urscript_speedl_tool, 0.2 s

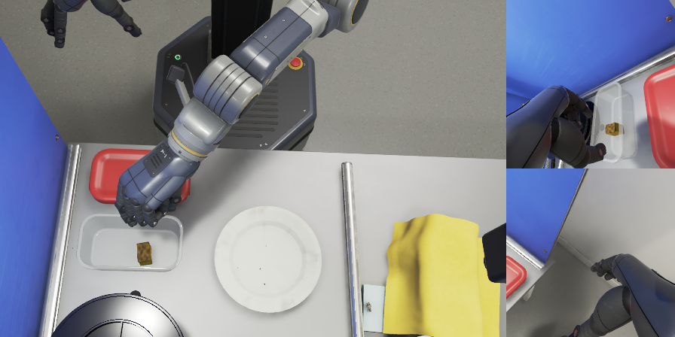R -189 688 498, 9 99 -7, -99 8 -13, 96, tips 15 -12 123, 21 106 124, 4 106 125, -13 107 122, -28 104 102. L -94 763 237, 0 94 -34, 88 16 45, 29, tips 15 -17 124, 15 -77 125, 7 -43 74, -10 -40 66, -22 -39 60. Camera 877, 7 92 38, 100 -8 0

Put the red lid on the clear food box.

speedl(in_tool([0.000, 0.000, 0.000, 0.00, 0.00, 0.00]), a=5) # right
rq_move(0) # right
set_thumb([0.000, 0.000, 0.000]) # right
set_index([0.000, 0.000, 0.000]) # right
set_middle([0.000, 0.000, 0.000]) # right
set_ring([0.000, 0.000, 0.000]) # right
set_little([0.000, 0.000, 0.000]) # right
speedl(in_tool([0.053, 0.101, -0.070, 0.13, 0.71, -0.99]), a=5) # left
rq_move(159) # left
set_thumb([0.000, 0.017, 0.000]) # left
set_index([0.000, -0.018, 0.000]) # left
set_middle([0.000, 0.000, 0.000]) # left
set_ring([0.000, 0.000, 0.000]) # left
set_little([0.000, 0.000, 0.000]) # left
